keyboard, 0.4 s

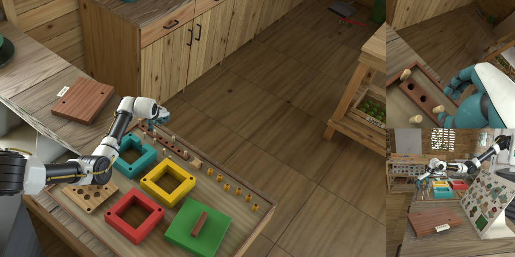R -44 1213 1160, 0 100 0, 43 1 90, 28, tips 15 25 124, 24 68 125, 6 69 125, -10 40 66, -21 39 60. Base. Camera 1288, 7 72 69, 100 -10 0

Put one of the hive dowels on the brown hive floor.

> d1 f26 s1
